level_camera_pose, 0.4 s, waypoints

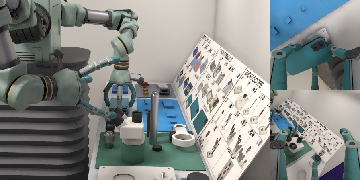R -72 284 1140, 80 7 59, 59 -3 -80, 142, tips 0 -82 147, 71 41 147, -71 41 147. L -47 507 1711, -3 100 1, 2 1 -100, 83, tips 0 48 147, 44 -25 147, -44 -25 147. Base. Camera 1313, 1 25 97, 100 -3 0
R482571535580507559559497420142t500500500i500500500m500500500 L488627678497600501502501400083t500500500i500500500m500500500 B500500500

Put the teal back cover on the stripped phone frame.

L488629678499600501503501400068t500495499i488504499m513504499
